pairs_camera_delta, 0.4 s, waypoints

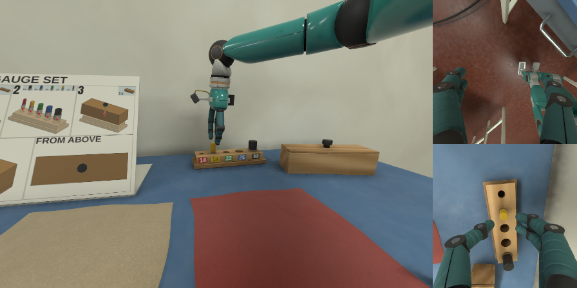R -1 -22 538, -7 95 32, -19 -33 93, 36, tips 0 -27 146, 12 26 147, -12 26 147. L -392 196 -176, 0 97 25, 70 -18 70, 126, tips 0 75 145, 12 -74 147, -12 -74 147. Base. Head -46 14. Camera 1063, 0 -97 -25

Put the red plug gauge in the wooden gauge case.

R: position x=+8 y=-36 z=-31 rotation rx=-2.6 ry=+0.2 rz=-2.2 grip=-1 thumb thumb_x=+0 thumb_y=+0 thumb_z=+0 index index_x=+0 index_y=+0 index_z=+0 middle middle_x=+0 middle_y=+0 middle_z=+0 | L: position x=+0 y=+0 z=+0 | base forward=+0 left=+0 turn_left=+0.0
